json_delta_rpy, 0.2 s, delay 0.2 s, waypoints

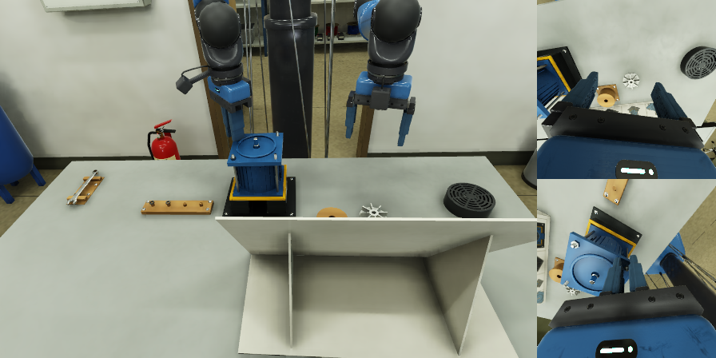R 427 -130 165, 0 0 -100, -79 -61 0, 15. L 460 171 169, 0 0 -100, 34 94 0, 94. Camera 1042 -4 525, -78 -7 -63, -5 100 -6

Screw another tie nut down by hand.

{"right": {"position": {"x": 0.6, "y": 0.1, "z": 0.7}, "grip": 0.11}, "left": {"position": {"x": -0.8, "y": 0.1, "z": -0.2}, "rotation": {"roll": -0.1, "pitch": -0.1, "yaw": 0.2}}}
